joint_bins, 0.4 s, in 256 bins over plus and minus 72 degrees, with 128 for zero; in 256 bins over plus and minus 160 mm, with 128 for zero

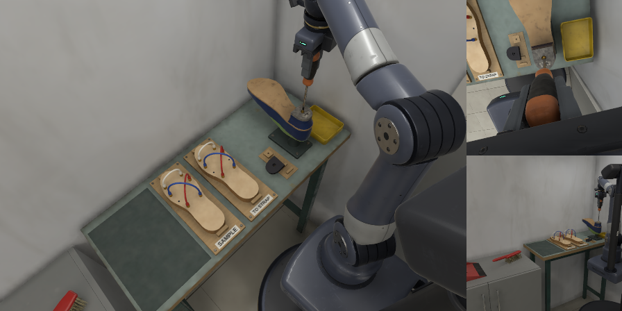R joints 29 11 63 1 105 -33, 387 -181 334, 1 1 -100, 7 -100 0, 29. Torso joints 427. Base. Camera 56 363 884, 43 -35 -83, -70 -71 -7

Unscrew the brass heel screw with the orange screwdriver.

127 128 128 127 128 195 0 128 128 128 128
